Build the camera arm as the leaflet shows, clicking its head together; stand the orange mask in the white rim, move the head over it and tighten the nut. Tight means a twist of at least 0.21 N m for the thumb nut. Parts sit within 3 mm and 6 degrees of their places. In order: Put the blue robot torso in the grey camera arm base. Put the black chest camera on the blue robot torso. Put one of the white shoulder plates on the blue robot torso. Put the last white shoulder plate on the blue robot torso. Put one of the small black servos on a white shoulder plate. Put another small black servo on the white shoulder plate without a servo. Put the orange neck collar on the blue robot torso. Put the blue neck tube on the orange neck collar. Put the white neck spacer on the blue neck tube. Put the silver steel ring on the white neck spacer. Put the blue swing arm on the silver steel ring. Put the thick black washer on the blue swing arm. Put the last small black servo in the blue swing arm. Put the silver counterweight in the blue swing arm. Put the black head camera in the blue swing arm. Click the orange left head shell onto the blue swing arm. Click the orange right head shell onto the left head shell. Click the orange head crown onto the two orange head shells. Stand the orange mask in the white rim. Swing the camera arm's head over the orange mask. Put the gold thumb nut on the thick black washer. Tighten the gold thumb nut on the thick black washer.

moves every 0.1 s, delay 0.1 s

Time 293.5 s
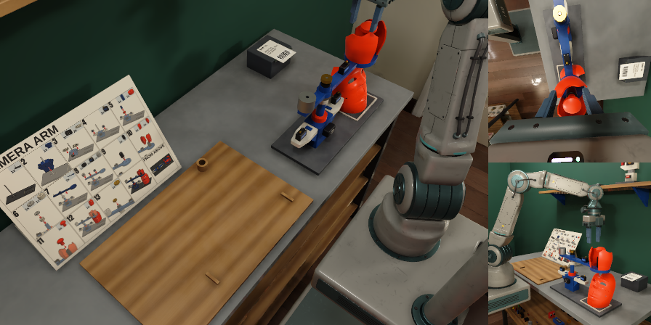C551 R577661493500600500427500568039e593589408

R465508455500506500500
R465508456499506500500
R466509458499506500500
R470511462499505500500
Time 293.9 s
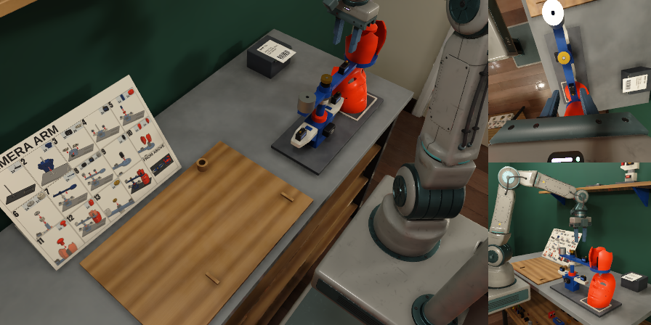C551 R563664475501600501433500574039e590585394

R481515476500503500500
R491517489
R499512499
R500505501
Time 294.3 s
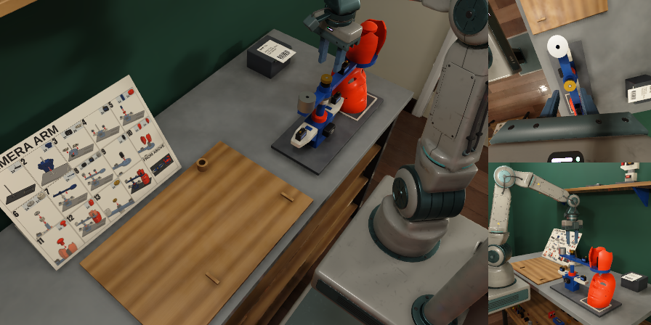C551 R554670464501600501437500577039e589584389

hold
R500500500
hold
R501504500
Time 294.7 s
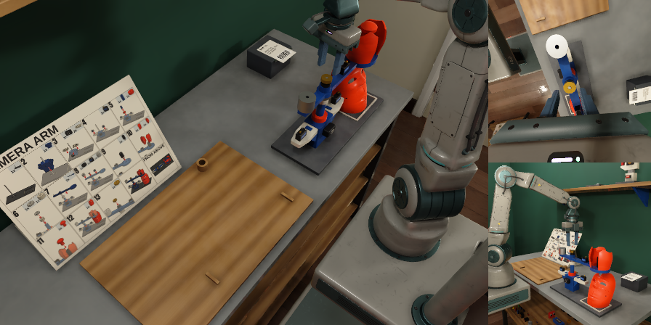C551 R554671465501600500437500577039e589584389

R500511500
R500517500
R500519500
R500517500
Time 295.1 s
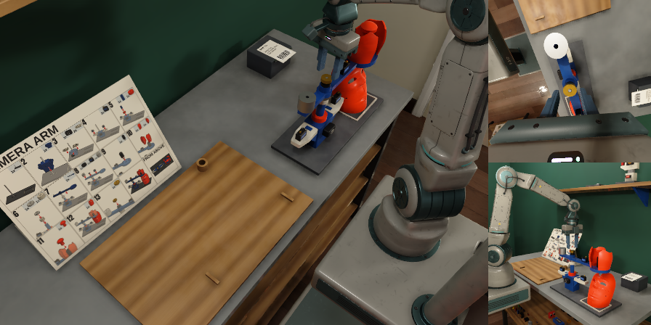C551 R554676465501600500437500577039e588584391

R500515500
R500511500
hold
hold
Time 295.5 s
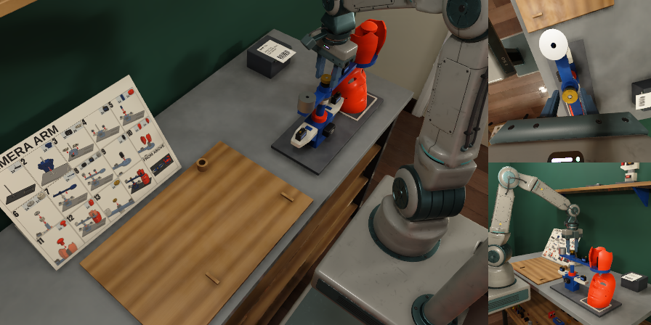C551 R554681465501600500437500577039e588585393

R500500500
R500500500500500500461
hold
hold
hold
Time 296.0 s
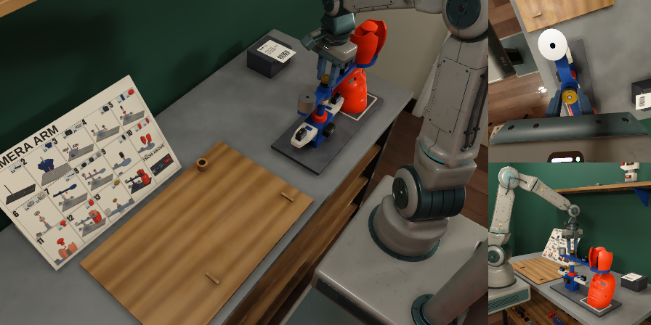C551 R554682465501600500436500577028e588585393

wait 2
R501500500500523500500
R501500500500547500500
R501500500500559500500
R501500500499560500500
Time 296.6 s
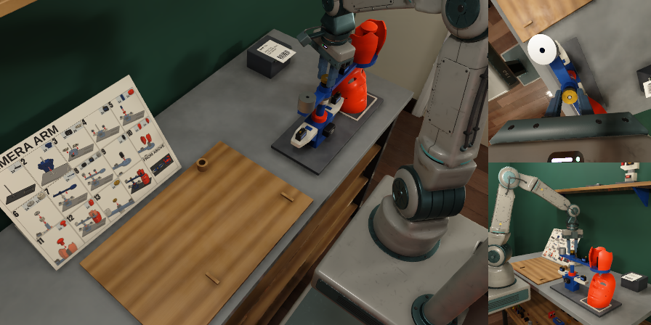C551 R554682465501600500462500593028e588585393

R501500499499560500500
R501500499499560500500
R501500499499560500500
R501500499499561500500
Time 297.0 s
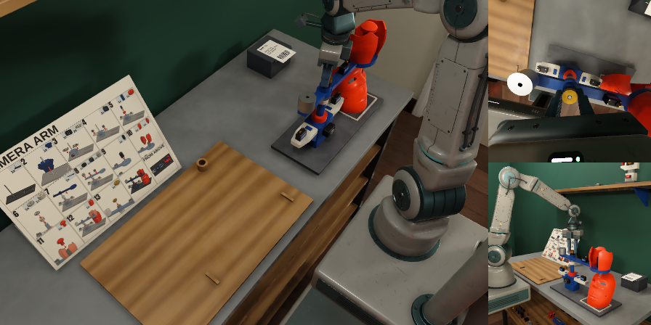C551 R554682465500600500543500590028e587585393

R501500498499561500500
R501500498499560500500
R501500498499560501500
R501500498499561501500
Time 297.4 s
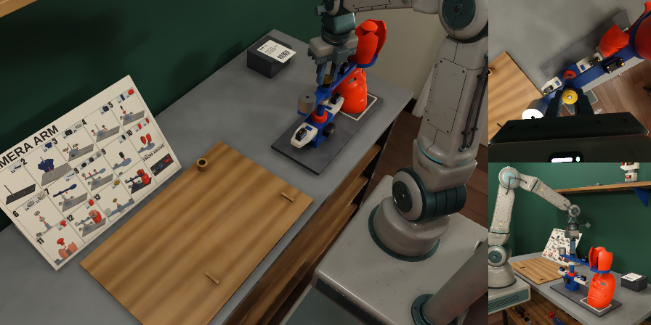C551 R554682465500600500596500529028e586585393

R501500498499561501500
R500500498499560500500
R500500498500560500500
R500500498500560500500
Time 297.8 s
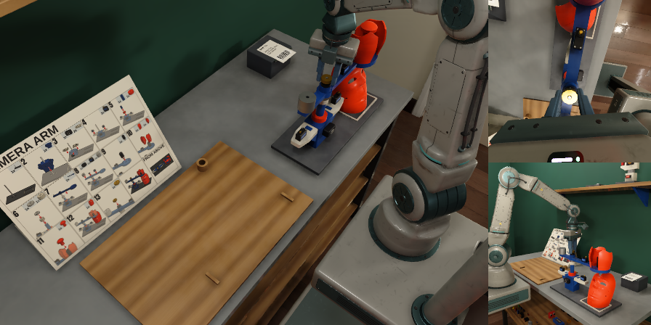C551 R554682465499600501585501448028e586585393

R500500498500560501500
R500500498500557501500
R500500498500537501500
R500500499500516500500
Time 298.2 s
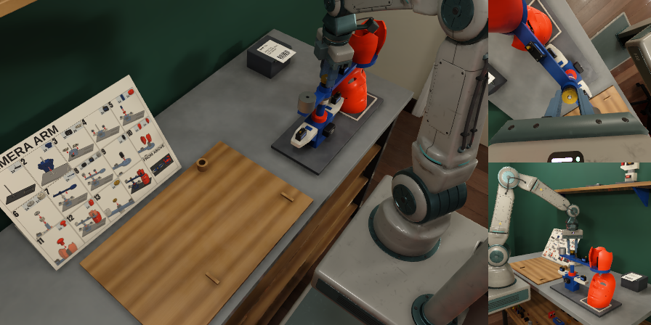C551 R554682465500600501520501402028e586584392

hold
hold
hold
R499500499500517500500
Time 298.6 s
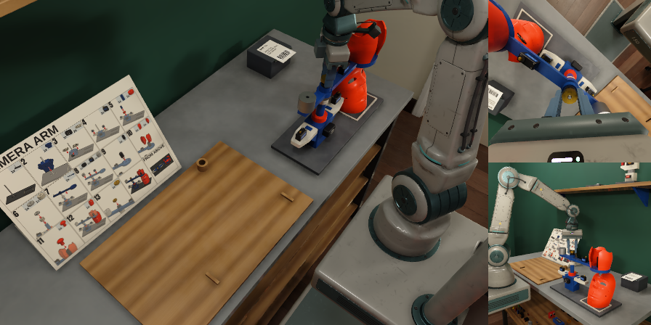C551 R554682465500600501507501400028e586584392

R499500499500532500500
R499500499500527500500
hold
hold
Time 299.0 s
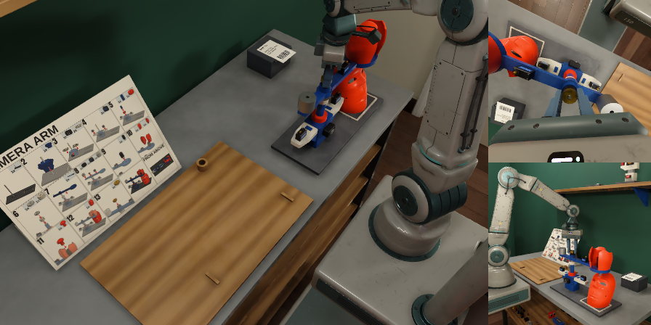C551 R554682465500600501477501403028e585584392

hold
R499500499500518500500
R499500499500532500500
R499500499500527500500
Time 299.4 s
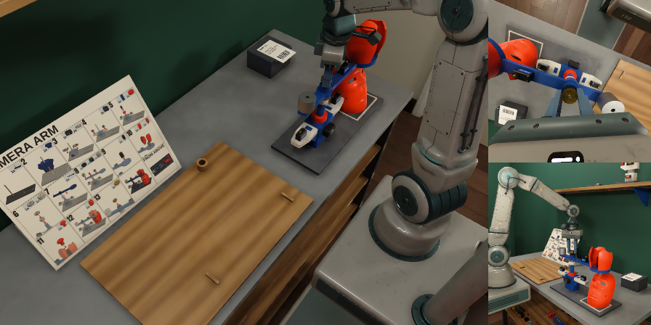C551 R554682465500600501468501405028e585584392

hold
hold
hold
R499500499500517500500e503500501
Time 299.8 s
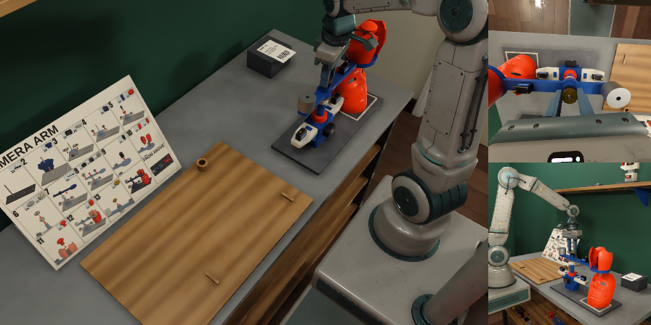C551 R554682465500600501447501415028e585584391

R499500499500532500500
R499500499500527500500
hold
R499500499500502500500
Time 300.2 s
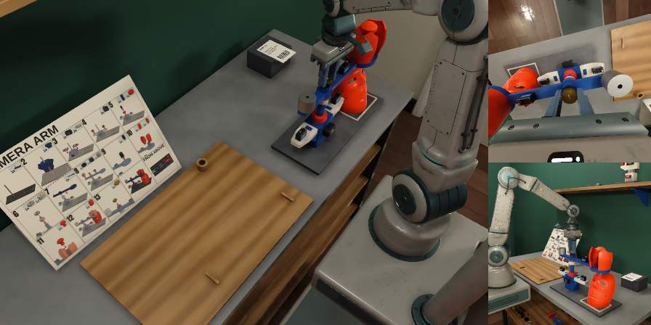C551 R554682465501600501424501435028e586584392

hold
hold
R499500499500500500514
R500500499500500500510
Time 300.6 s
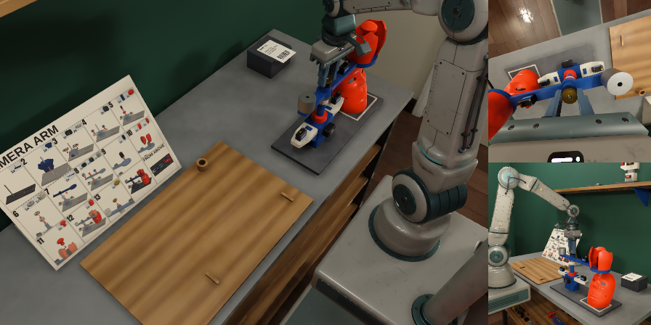C551 R554682465501600501423501436028e586584392

R500500500
hold
R500500501500487500500
R500500500500465500500
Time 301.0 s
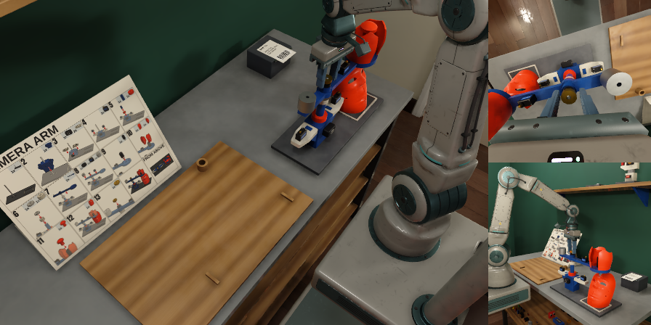C551 R554682464501600501423501436038e586584392

R501500500500448500500
R500500500500441500500
R500500500500440500500
R500500501500440500500
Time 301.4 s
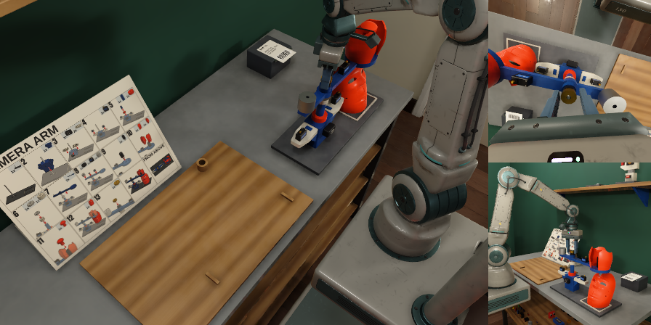C551 R554682464500600502474502403038e586584392

R500500500500441500500
R500500500500441500500
R500500500500441500500
R500500501500440500500
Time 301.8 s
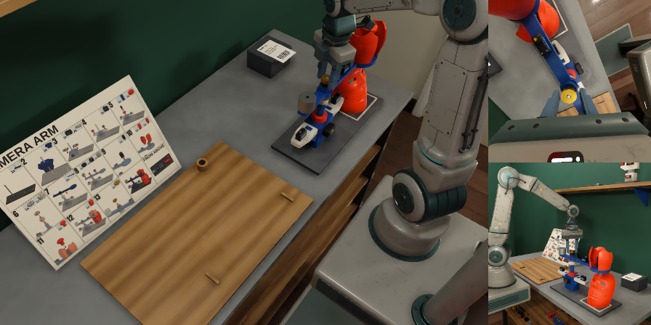C551 R554682465499600501554501416038e586584392

R500500500500453500500
R500500500500475500500
R500499500500493500462
hold
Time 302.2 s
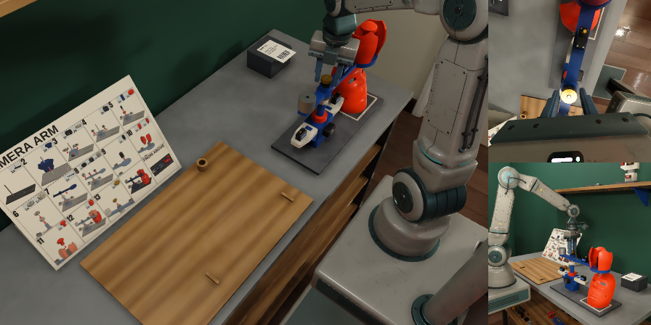C551 R554682465499600501593501464038e587585392

R500500500
hold
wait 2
R501500500499517500500
R501500500499532500500
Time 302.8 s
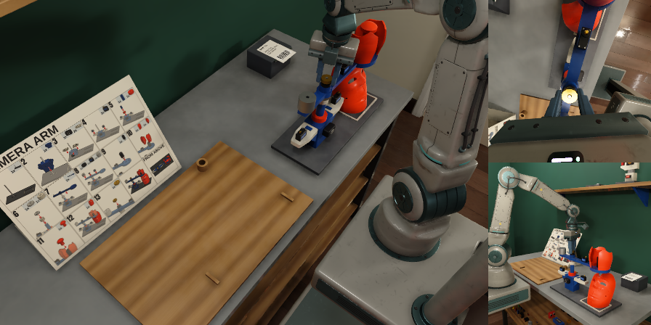C551 R554682465499600501594501465028e586585392

R501500500500527500500
hold
R501500499500502500500
hold
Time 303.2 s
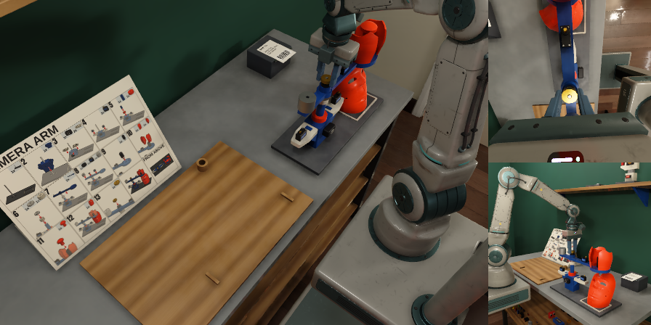C551 R554682465499600500578501438028e586585392

hold
R501500499500518500500
R501500499500532500500
R501500499500527500500
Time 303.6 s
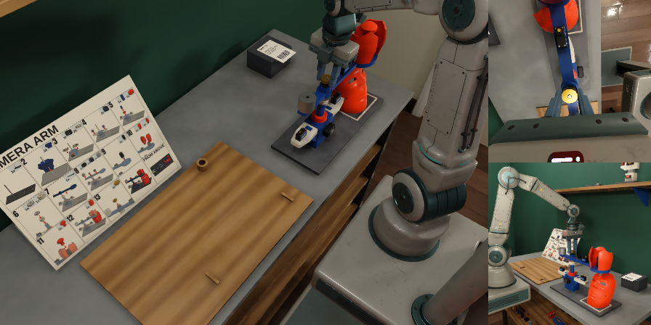C551 R554682465499600501568501426028e586584392

hold
hold
hold
R501500499500517500500
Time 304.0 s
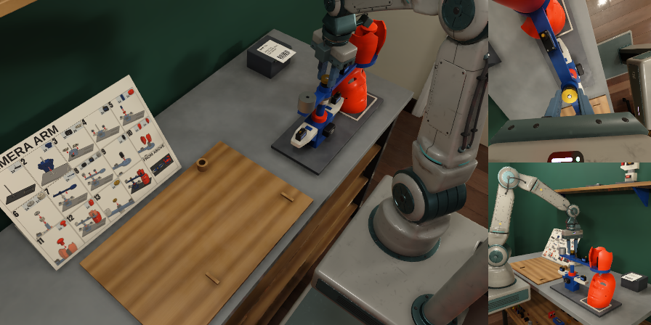C551 R554682465499600501555501416028e586584392

R501500499500532500500
R501500499500527500500
hold
hold
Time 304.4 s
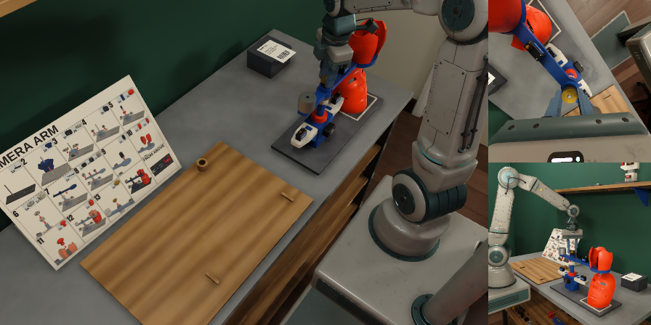C551 R554682465499600501527502404028e586584392

hold
R501500499500518500500
R501500499499533500500
R501500499499527500500
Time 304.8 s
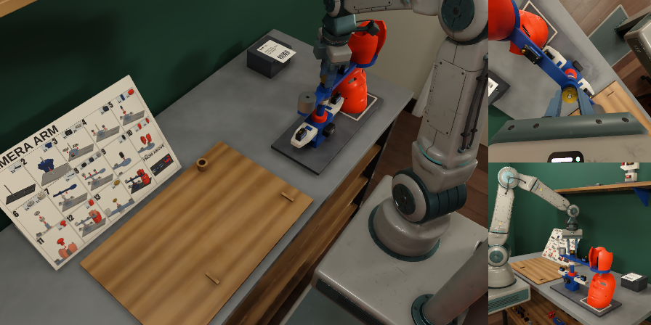C551 R554682465499600501512502401028e586584392

R501500499500511500500
hold
hold
R501500499500518500500
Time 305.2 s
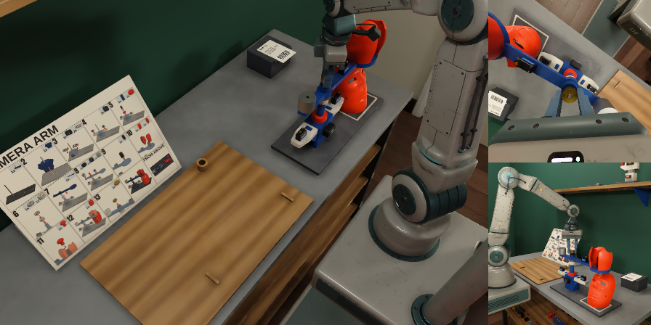C551 R554682465499600501495501400028e586584392

R501500499500532500500
R501500498500527500500
hold
hold
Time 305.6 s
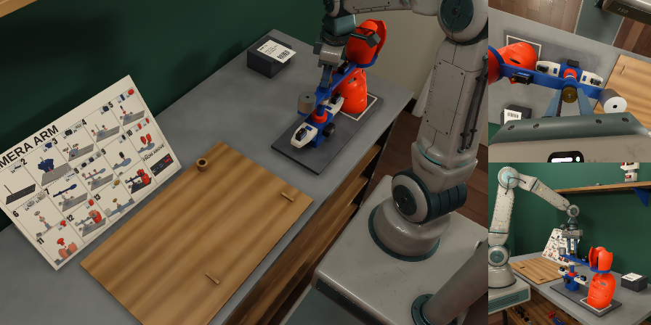C551 R554682465500600502465501406028e585584392

hold
R501500498499518500500
R501500498499532500500
R501500498500527500500
